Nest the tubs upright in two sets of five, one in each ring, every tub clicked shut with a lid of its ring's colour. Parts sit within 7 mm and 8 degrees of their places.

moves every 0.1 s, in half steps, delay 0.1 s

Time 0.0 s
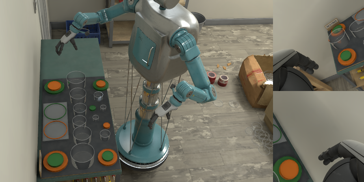C544 R423817654500600500416500446096t515488623i521606624m504606625e475794728 L562810514500600500584500554096t515512623i521394624m504394625e628802563

hold
B501504497
B502513488
B504526477
B507538466
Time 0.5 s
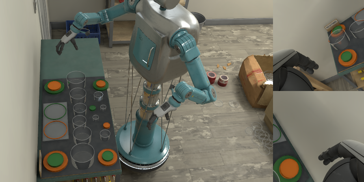C544 R425817655500600500414500449096t515488623i521606624m504606625e480794726 L558809510500600500586500550096t515512623i521394624m504394625e627802556

B509548458
B510555451
B511560448
B512561447
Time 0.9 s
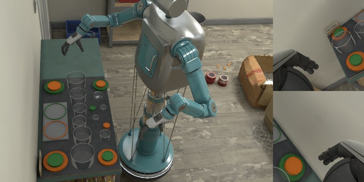C544 R435817652500600500407500462096t515488623i521606624m504606625e500794715 L547810489500600500593500538096t515512623i521394624m504394625e621802525

B512558448
B511553452
B509546459
B506536468
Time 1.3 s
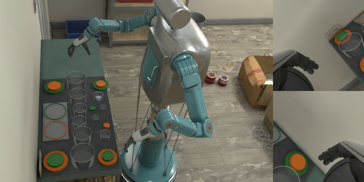C544 R444817648500600500403500476096t515488623i521606624m504606625e517794701 L531810470500600500597500524096t515512623i521394624m504394625e610802495

B504524478
B502511489
hold
hold
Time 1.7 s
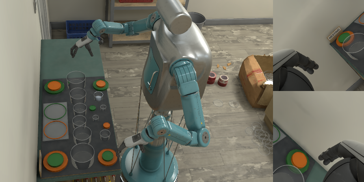C544 R447817647500600500402500481096t515488623i521606624m504606625e522794697 L526810466500600500598500519096t515512623i521394624m504394625e605802487

hold
hold
hold
hold
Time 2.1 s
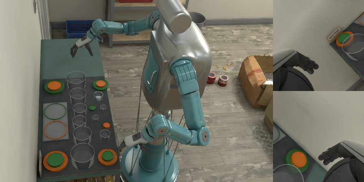C544 R447817647500600500402500480096t515488623i521606624m504606625e522794697 L526810466500600500598500519096t515512623i521394624m504394625e606802488

hold
hold
Li499500500m500510500
Li497500500m500534493
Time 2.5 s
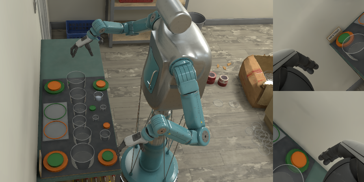C544 R447817647500600500402500480096t515488623i521606624m504606625e522794697 L526810466500600500598500519096t515512623i521394624m504396625e606802488

Li495500500m501554471
Li495500500m502548457
Lm502526462
hold
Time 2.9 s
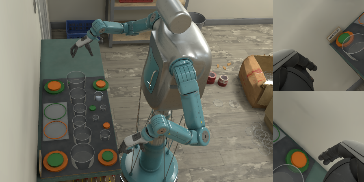C544 R447817647500600500402500480096t515488623i521606624m504606625e522794697 L526810466500600500598500519072t515512623i515395624m506455584e606802488

hold
Lm500500495
hold
hold
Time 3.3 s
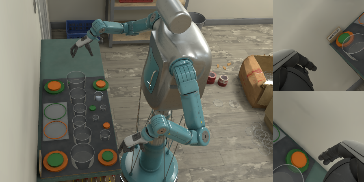C544 R447817647500600500402500480096t515488623i521606624m504606625e522794697 L526810466500600500598500519072t515512623i515395624m506456575e606802488

Ri499500500m500493500
Ri497500500m500467494
Ri495500500m501445473
Ri495500500m502450457
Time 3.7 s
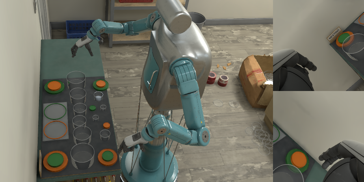C544 R447817647500600500402500480085t515488623i518605624m504570617e522794697 L526810466500600500598500519072t515512623i515395624m506456574e606802488

Rm502473461
hold
Rm500497492
Rm500500495
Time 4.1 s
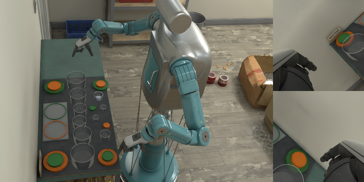C544 R447817647500600500402500480072t515488623i515605624m506543578e522794697 L526810466500600500598500519072t515512623i515395624m506456574e606802488

hold
Rt500501500i500496501
R506496490500498500500t500506502i500488502 L496494505500502500500
R512490477500494500500t500511501i500484501 L491486512500506500500
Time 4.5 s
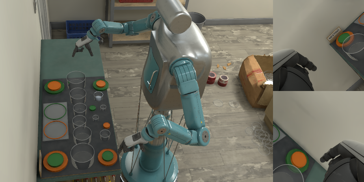C544 R447816646500600500402500480067t515490624i515600625m506544575e522794697 L526809467500600500598500519072t515512623i515395624m506456574e605802487

R526488453500486500500t500515501i500486501 L477472525500512500500
R539492427500478500500i500496500 L465456539500518500500
R547498410500474500500t500504500i500499500 L453444550500524500500
R551500404500472500500t500505501i500490500m500500498 L446440559500528500500
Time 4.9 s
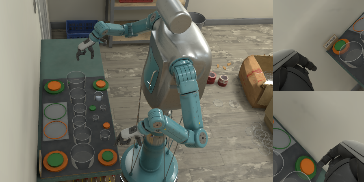C544 R455815633500600500406500467047t515504625i515588626m506544575e520796692 L519801474500600500600500507072t515512623i515395624m506456574e598797480

R552500403498472501500t500503500i500498500m500500499 L444440563500530500500
R552500403498472501500 L444442563501532502500
R552500403500472500500m500500501 L444454563503532501500
R552500403499472498500t500501500i500496500 L444470563503530501500e430464476
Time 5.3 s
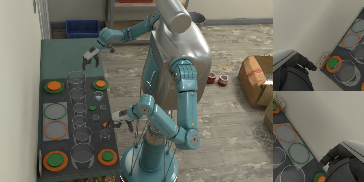C544 R465815612499600500414499448043t515507625i515586626m506544574e516800682 L507790487501600499599499484072t515512623i515395624m506456574e585786469

R550498402497472499500t500510500i501486499m500500498 L442486564501530502500e430480490
R551500404498472501500t500501500i500501500m500499500 L443494565501530502500e428492503
R552500403500472500500m500500501 L443498565503530501500e425500514
R552500403500472500500m500500501 L441500566503532501500
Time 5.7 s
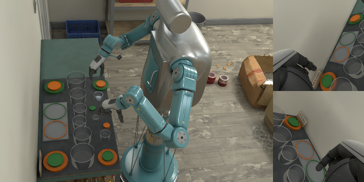C544 R476815591499600500427499432038t515510625i515583626m506543574e512803669 L496787501501600499593499464072t515512623i515395624m506456574e569783469

R552500403497472499500 L444502560501530502500
R552500403497472499500 L450500554501526502500
R551500404498472501500e486494432 L464500542501518502500
R548498407498474501500e475480441 L477500527501512502500
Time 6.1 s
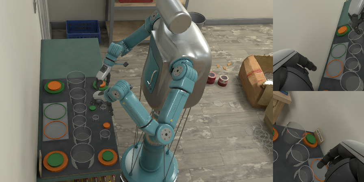C544 R487815571499600499442498419042t515508625i515586626m506544574e510803654 L486788512501600500585499447072t515512623i515395624m506456574e555783474

R540500426500480500500e480482454 L489500513
R528500452499486498500 L496498505501502502500
R516500475497492499500
hold
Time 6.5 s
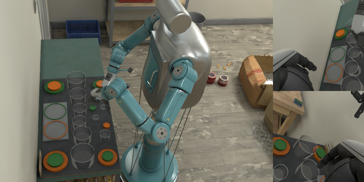C544 R493815559499600498452498413042t515508625i515586626m506544574e507800646 L484788514500600500583500445072t515512623i515395624m506456574e553784475

hold
R498500501500500500500
hold
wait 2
R500502500 L500504500
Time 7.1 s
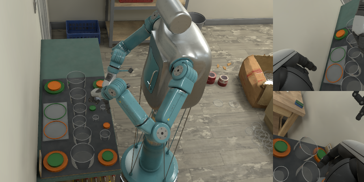C544 R493815559499600498452498412042t515508625i515586626m506544574e507800646 L484788514500600500583500445072t515512623i515395624m506456574e553784475

R500510500e501512497 L500512500e501506497
R500522500e502526496 L500522500e500514493
R499532498e501538495 L500532500e499524491
R499540498e501544497 L497540499e501532490
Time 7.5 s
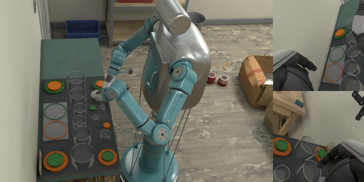C544 R493819559499600498452498412042t515508625i515586626m506544574e508805645 L484792514500600500583500445072t515512623i515395624m506456574e554787474

R500550500e502550499 L499550498e504538491
R500554500e504554500 L500554500e505542493
R500552500e502552499 L501552502e503542494
R500546500e499550498 L500546500e500540493
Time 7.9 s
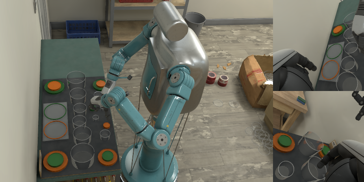C544 R493830559499600498452498412042t515508625i515586626m506544574e508816645 L484803514500600500583500445072t515512623i515395624m506456574e555795472

R500546500e499550498 L499546498e500540493
R500544500e498548497 L500544500e497540495
R500544500e498548497 L500544500e497540495
R500544500e498548497 L500544500e499540494
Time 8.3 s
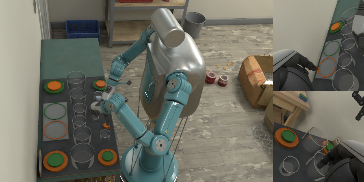C544 R493839559499600498452498412042t515508625i515586626m506544574e508826645 L484812514500600500583500445072t515512623i515395624m506456574e555804471

R500542500e497548495 L500542500e498538492
R500542500e495548496 L500544500e496540493
R500544500e495550496 L500546500e496540493
R500546500e497550495 L500546500e496542493
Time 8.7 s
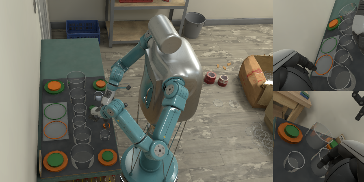C544 R493847559499600498452498412042t515508625i515586626m506544574e507834644 L484821514500600500583500445072t515512623i515395624m506456574e555810470

R500548500501500497500e498552497 L500546500e498540492
R500546500e498550497 L500544500e496540493
R500542500500500500500e497548495 L500542500e496538493
R500540500e495548496 L500542500e496538493
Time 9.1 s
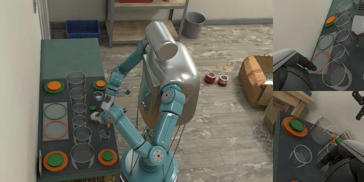C544 R493858559500600498452498412042t515508625i515586626m506544574e506847643 L484831514500600500583500445072t515512623i515395624m506456574e554821468

R500542500e495550496 L500544500e498538492
R500544500e497550495 L500542500e497536490
R500542500e497550495 L500540500e497534490
R500536500e496548493 L502536499e497532490
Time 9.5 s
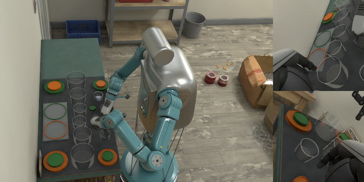C544 R493867559500600498452498412042t515508625i515586626m506544574e506858642 L484840514500600500583500445072t515512623i515395624m506456574e554829466

R500528500e493546488 L502530499e494530490
R500518500e496532489 L500518500e495518491
Re500516496 Le499504494
hold
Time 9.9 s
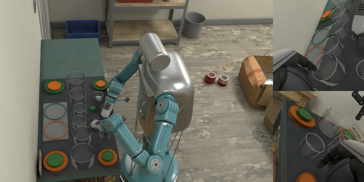C544 R493871559499600498452498412042t515508625i515586626m506544574e505865641 L484844514500600500583500445072t515512623i515395624m506456574e553833464

R503502501
hold
hold
hold
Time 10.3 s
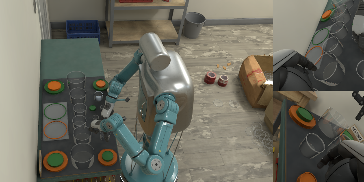C544 R493871559499600498452498412042t515508625i515586626m506544574e505865640 L484844514500600500583500445072t515512623i515395624m506456574e554833464

hold
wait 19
R499522498501500502500t500503500i500498500e495498515
R499540498t500508500i500493500e490498527
R499532498t500511500i500489500e494498522
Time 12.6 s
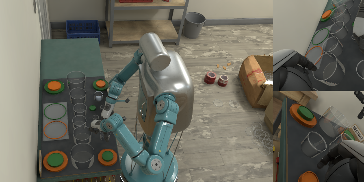C544 R493875559499600499452498412037t515511625i515583626m506544574e504864643 L484844514500600500583500445072t515512623i515395624m506456574e554833464

R500512500t500510500i500489500e499500510
Rt500510500i500488500
Ri500494500
R496506498498500501500t500510499i500495499
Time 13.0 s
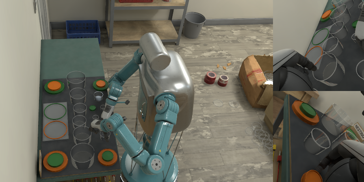C544 R493876559499600499452499412028t515514625i515570626m506544574e504864644 L484844514500600500583500445072t515512623i515395624m506456574e554833464

R497506499t500509499
R496498509498498501500t500510498i501489497m500500499
R492484526498494501500t501519496i503480494m500500497 L500500500
R487462549498488501500t502525494i504472491e462472550
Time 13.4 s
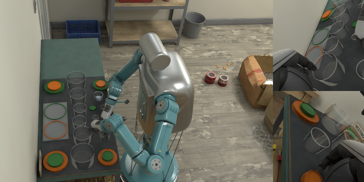C544 R492875561499600499453498412024t515517624i515568625m506544573e503864646 L484844514500600500583500445072t515512623i515395624m506456574e554833464

R483448570500484500500i504474491m500500497e452460569
R478456586500480500500t502527494i504474491m500500497e467464584 L500500500
R479470591500478500500m500500497
R480484590500478500500m500500497
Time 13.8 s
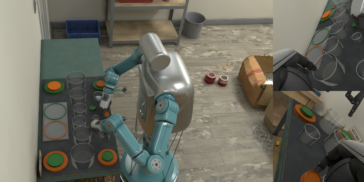C544 R488866578498600498466497406024t515516625i518567625m506544569e496857663 L484844514500600500583500445072t515512623i515395624m506456574e554833464

R480494581502482499500
R484500560502486499500t504527494m500500497
R491500537500492500500
R497500518500496500500m500500497
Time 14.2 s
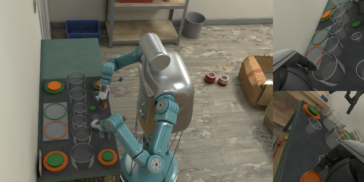C544 R485865591499600498476497403024t514516625i518567625m506544566e498853677 L484844514500600500583500445072t515512623i515395624m506456574e554833464

hold
hold
Rt505527494m500501499
hold
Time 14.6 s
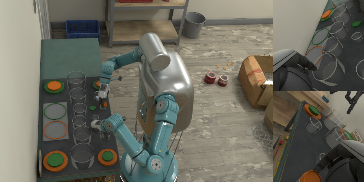C544 R485865592499600498476498403024t515516625i518567625m506544563e499853678 L484844514500600500583500445072t515512623i515395624m506456574e554833464

hold
hold
hold
hold
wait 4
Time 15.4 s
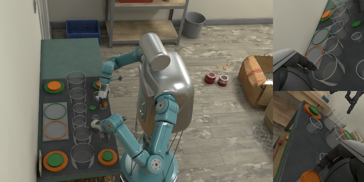C544 R485865592499600498476498403025t517516625i518567625m506545563e499853678 L484844514500600500583500445072t515512623i515395624m506456574e554833464

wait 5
Rt504528493i501475491
hold
hold
hold
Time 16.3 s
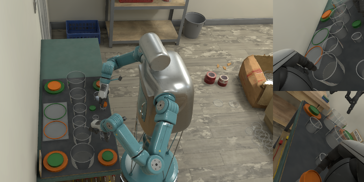C544 R485865592499600498476498403024t519517624i515567625m506545563e499853678 L484844514500600500583500445072t515512623i515395624m506456574e554833464

Rt500525494i503475491
R499500498i504476492
R498500497t499524495
R495502496501500502500t499523495i504477493
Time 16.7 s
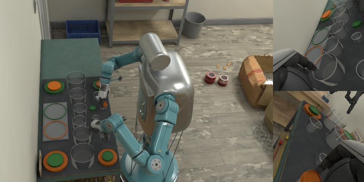C544 R485865591499600498476498403024t519517624i516567625m506545563e498853678 L484844514500600500583500445072t515512623i515395624m506456574e554833464

R495506496502500503500t499523495
R497510495502500503500
R499514498t500521495i503478492
R500514500t500520496i503479493
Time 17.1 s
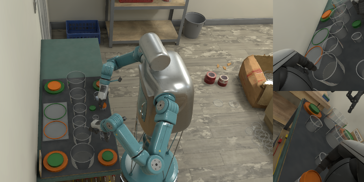C544 R484867590497600499476499403024t518517624i515568626m506545563e499854677 L484844514500600500583500445072t515512623i515395624m506456574e554833464

R500514500t499520496
R500512500t499523495i503478492
R500514500
R500516500
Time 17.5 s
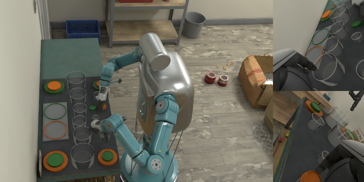C544 R484870590497600499476498403025t517516624i515567625m506545563e500854678 L484844514500600500583500445072t515512623i515395624m506456574e554833464

R500518500t500524495i504477492
R500514500t500525495i504476492
Rt500525494
hold
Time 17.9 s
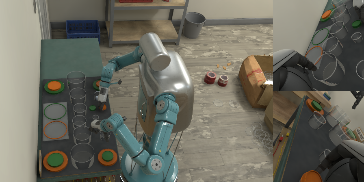C544 R484872590497600499476498403025t516516624i515567625m506545563e501855678 L484844514500600500583500445072t515512623i515395624m506456574e554833464

hold
Rt500526494i504475491
Rt501527494
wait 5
Rt500526494
hold
hold
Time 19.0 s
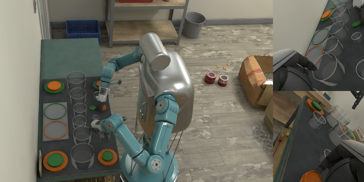C544 R484872590497600499476498403024t516516624i515567625m506545563e501855678 L484844514500600500583500445072t515512623i515395624m506456574e554833464

hold
hold
hold
hold
hold
